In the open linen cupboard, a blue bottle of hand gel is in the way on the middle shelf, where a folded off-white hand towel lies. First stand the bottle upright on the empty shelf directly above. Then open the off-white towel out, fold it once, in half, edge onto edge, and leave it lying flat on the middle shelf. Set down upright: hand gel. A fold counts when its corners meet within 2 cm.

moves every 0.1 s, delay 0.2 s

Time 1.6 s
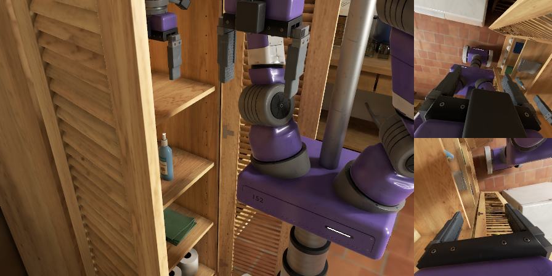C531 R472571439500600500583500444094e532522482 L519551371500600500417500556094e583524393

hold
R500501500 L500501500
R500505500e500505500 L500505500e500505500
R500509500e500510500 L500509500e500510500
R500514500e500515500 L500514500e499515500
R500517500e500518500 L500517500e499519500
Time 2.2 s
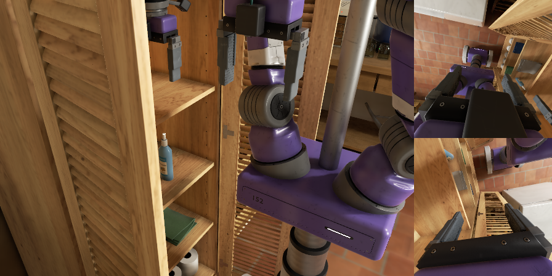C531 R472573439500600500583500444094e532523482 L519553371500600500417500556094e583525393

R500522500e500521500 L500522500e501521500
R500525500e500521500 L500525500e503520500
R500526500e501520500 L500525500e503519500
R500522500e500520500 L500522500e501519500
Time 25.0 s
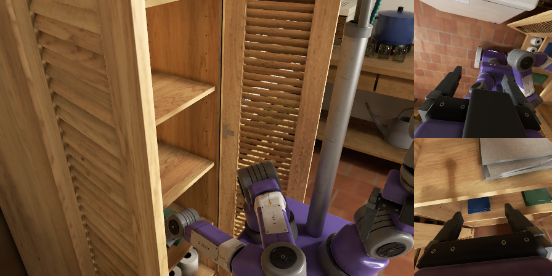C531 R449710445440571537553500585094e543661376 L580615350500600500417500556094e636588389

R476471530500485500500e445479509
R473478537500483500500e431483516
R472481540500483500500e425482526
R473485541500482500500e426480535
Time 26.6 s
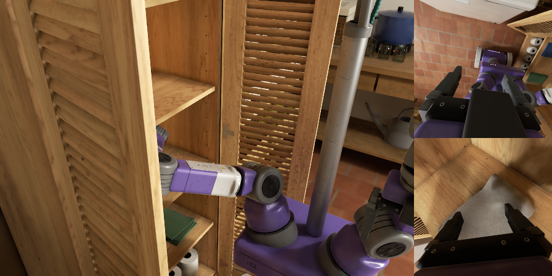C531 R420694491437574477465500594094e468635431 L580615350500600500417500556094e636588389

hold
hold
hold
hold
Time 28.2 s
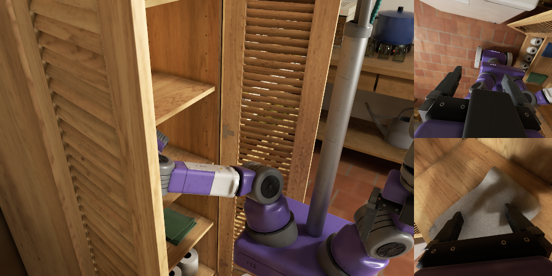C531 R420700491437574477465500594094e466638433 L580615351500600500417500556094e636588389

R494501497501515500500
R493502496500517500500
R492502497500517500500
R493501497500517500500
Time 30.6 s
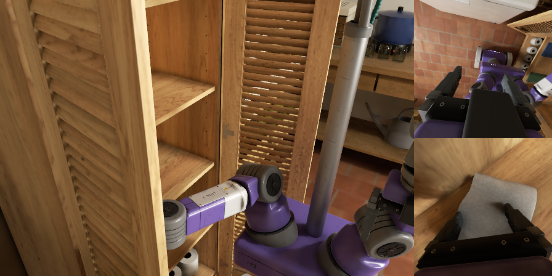C531 R398702487472574561591500542094e476657407 L580615350500600500417500556094e636588389

hold
hold
hold
R500504502498502499500
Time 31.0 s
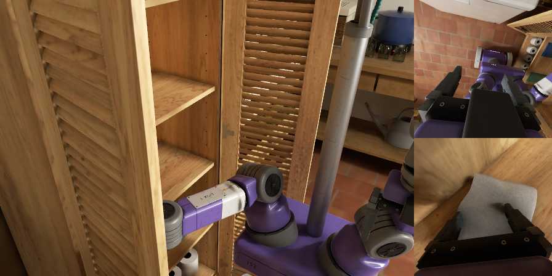C531 R396702488476573564593500536094e473660410 L580615350500600500417500556094e636588389

R500504503497506499500
R499505505497511499500
R499505506496516499500
R500505506495518499500
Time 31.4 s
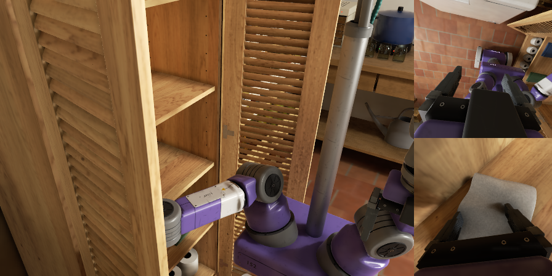C531 R396702489481575564596500528094e471661413 L580615350500600500417500556094e636588389

R500506507495518499500
R500506506496516499500
R500505505497513499500
R500505503497509499500
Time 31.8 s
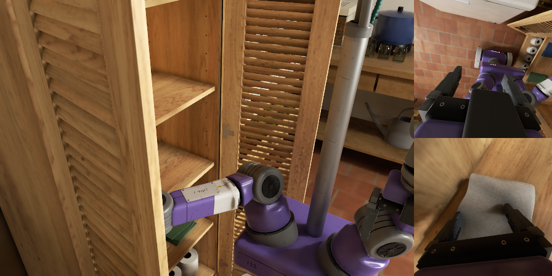C531 R395702491496578563600500506094e466661422 L580615350500600500417500556094e636588389

R501505502
hold
hold
hold
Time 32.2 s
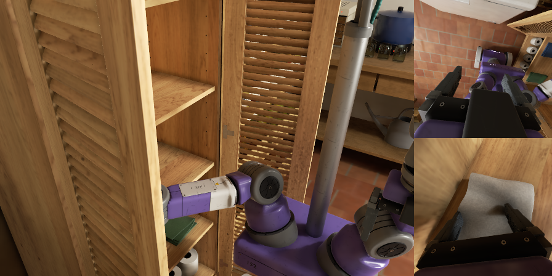C531 R395702491503579561600499497094e463661429 L580615350500600500417500556094e636588389

R500494499501497500500
R501488498503493501497
R502483496505489501500
R502480493506486501493
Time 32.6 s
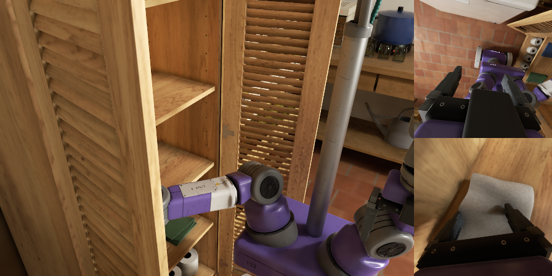C531 R395700491499578563600500502094e465660425 L580615351500600500417500556094e636588389

R501484491505484502500
R501491491504483502495
R501494490504483502500
R500495489504483502495
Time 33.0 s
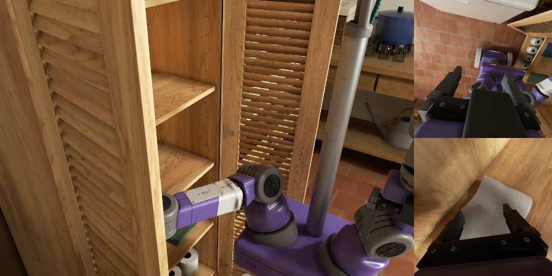C531 R395694487481573566597502525082e472657412 L580615350500600500417500556094e636588389

R500496488504483502500
R501495488504482502495
R501495488504482503500
R501495488503483503495
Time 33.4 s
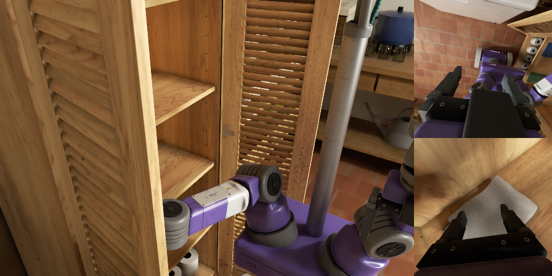C531 R396691482461568562586503550072e480652403 L580615350500600500417500556094e636588389

R501496488503483502500
R501495487504482502495
R501495487504483502500e514460504
R501496488504484502500e511461510
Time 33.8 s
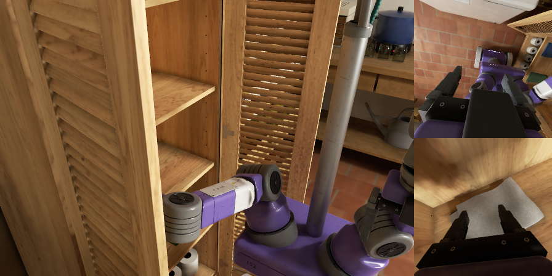C531 R396689477443563553570503572062e487639400 L580615350500600500417500556094e636588389

R501498491503487501500e508471510
R501498494502491500500e505485505
Re503495501
R500499499500499500497
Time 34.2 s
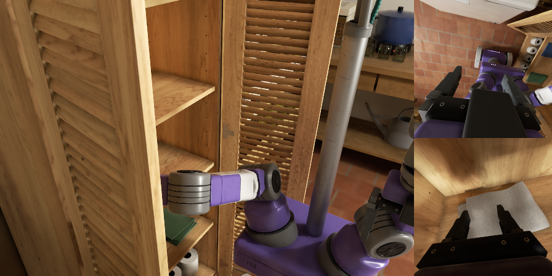C531 R397688473433559544555501584062e491627403 L580615351500600500417500556094e636588389

R500500500500500500497
R500500500500500500497
R500500500500500500497
R500500500500500500497
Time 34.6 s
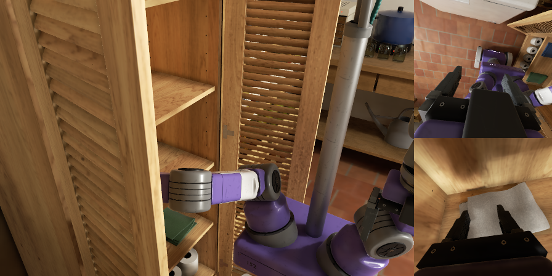C531 R397688472432559543554501584062e491626403 L580615351500600500417500556094e636588389

hold
hold
Re499507496
Re499521488
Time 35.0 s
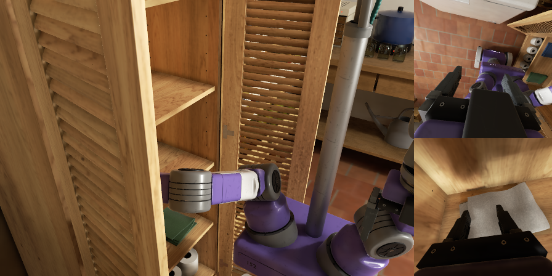C531 R397688472432559543554501584059e491626403 L580615350500600500417500556094e636588389

Re498533483
Re497539484
Re498539486
Re497540490
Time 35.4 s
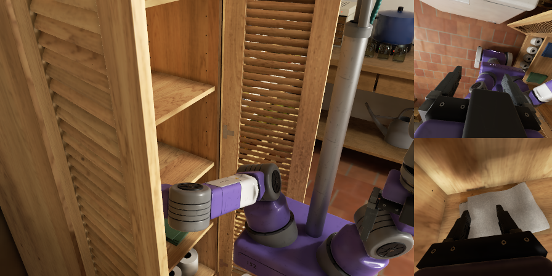C531 R397688472432559543554501584059e490635399 L580615350500600500417500556094e636588389

Re496543493
Re496543496
Re496541499
Re496542503
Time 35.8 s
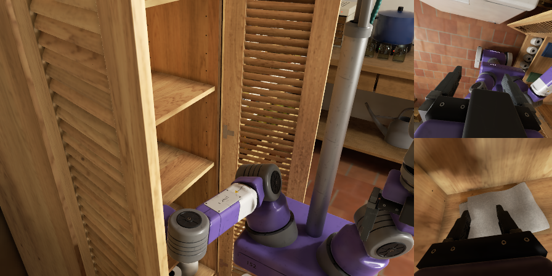C531 R397688472432559543554501584059e489657394 L580615350500600500417500556094e636588389

Re496541506 Le500500500
Re497528505
hold
R500499500
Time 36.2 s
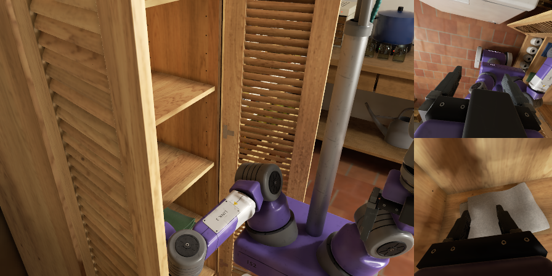C531 R397688472432559543554501584059e487673395 L580615350500600500417500556094e636589389

hold
hold
R488503501504498499500
R474506502507497498500
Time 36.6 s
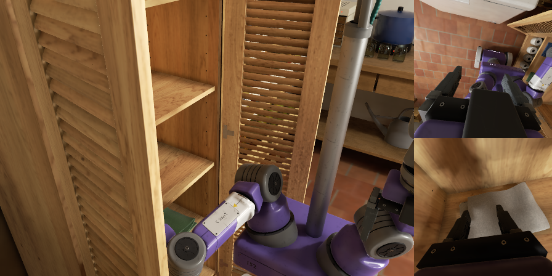C531 R397688472432559543554501584059e487673395 L580615351500600500417500556094e636588389

R462510502510496496500e483499516
R457511502511495496500
R463509502510495497500
R473507502508497497500
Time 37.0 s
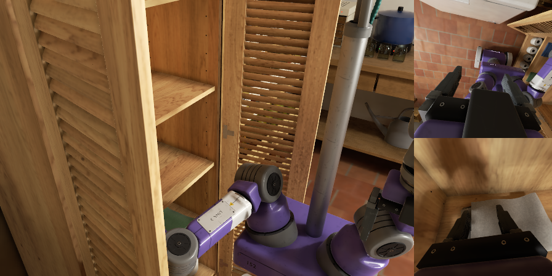C531 R382691473432557547549487586059e480674402 L580615350500600500417500556094e636588389

R485502500504498499500
hold
hold
hold
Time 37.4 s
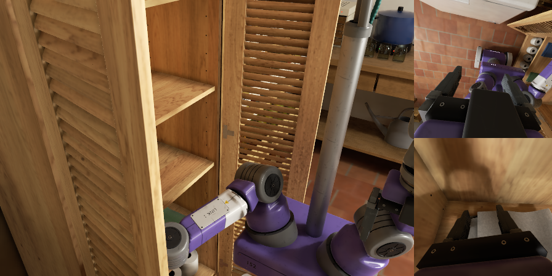C531 R374693474432555549546479586059e477675406 L580615350500600500417500556094e636588389

R501509499
R502517499
R503517500500499500500
R505512503
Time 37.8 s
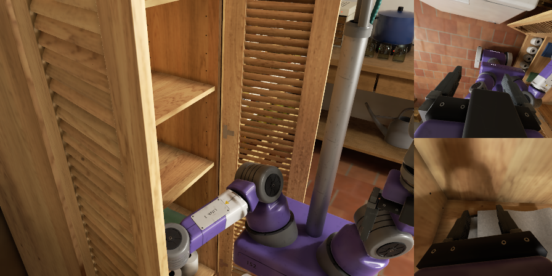C531 R375696473432555549546479587059e477676406 L580615351500600500417500556094e636588389

R506506506
R506501507
R505496508499500499500
R505492508499500499497e498498502
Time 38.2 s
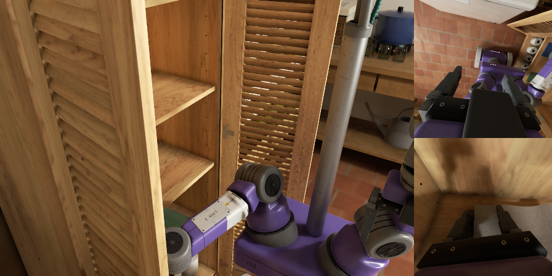C531 R377700475432555548545479587059e478679405 L580615350500600500417500556094e636588389

R505489508500500500497
R505489507501500500488
R506491508500500500500
R507496509499500500490
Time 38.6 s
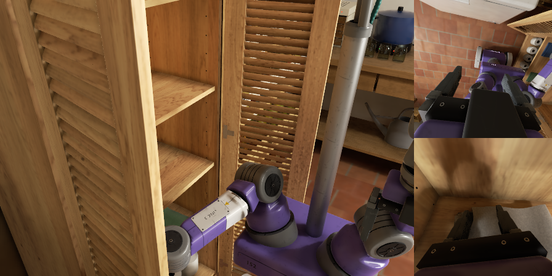C531 R379696479432555548545479587047e478677406 L580615350500600500417500556094e636588389

R505503506498500501500
R502509502496500503489
R499511498493500505500
R499511497490500507494
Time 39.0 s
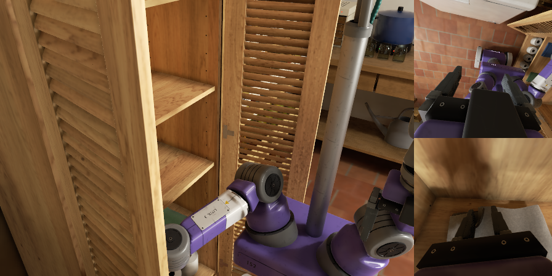C531 R381696481430555546545483588026e478677406 L580615351500600500417500556094e636588389

R499508497491500507500
R499506498493500505500
hold
R500501500
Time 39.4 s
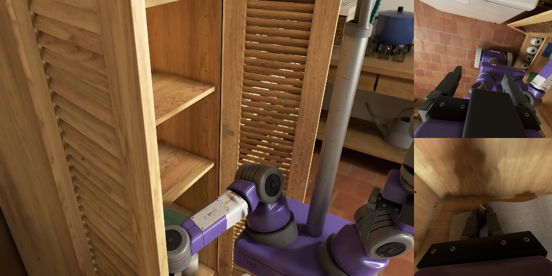C531 R381700480425554539546499589020e478677405 L580615350500600500417500556094e636588389

hold
hold
R500501500500500500490
R500501500500500500490
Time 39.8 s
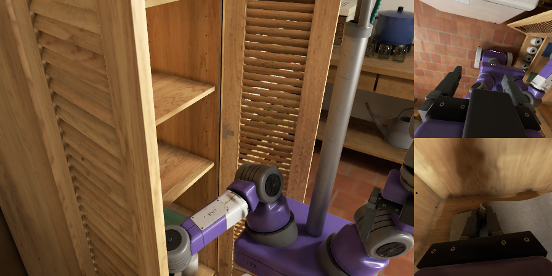C531 R381700480425554539546500589020e478677406 L580615350500600500417500556094e636588389

R500501500500500500490
R500500500499500500491
R500500500499500500495
R500500500500500500495
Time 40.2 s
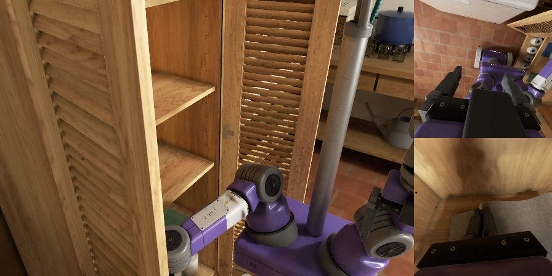C531 R381700480425554539546500589010e478678405 L580615350500600500417500556094e636588389

R500501500500500500495
hold
hold
R500500500
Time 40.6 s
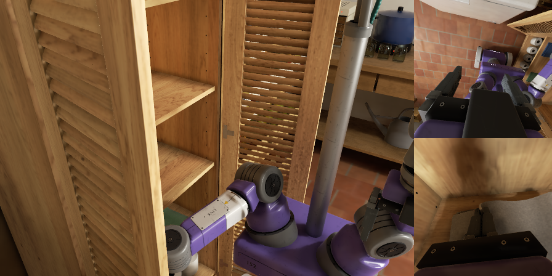C531 R381700480425554538546501589007e478677405 L580615350500600500417500556094e636588389

hold
hold
R504489501501499500500e501501499
R511477501502499501500
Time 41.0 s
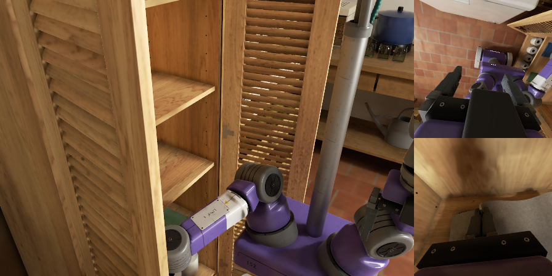C531 R381700480425554538546501589007e478677405 L580615350500600500417500556094e636588389

R522468499502500503500
R532464498502500504500
R540466497502501504500e518493481
R545470497502502504500e522496479
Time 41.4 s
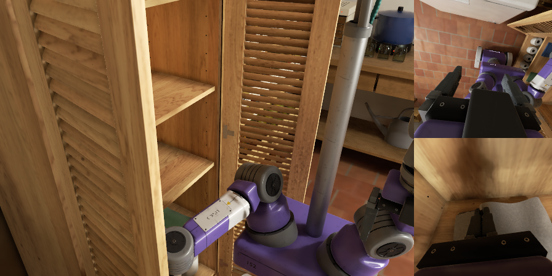C531 R388690480423551539545500589007e480676403 L580615351500600500417500556094e636588389

R547473497502502504500e523496480
R548475498502504503500e526485478
R549480501502510502500e532479475
R551487504501516501500
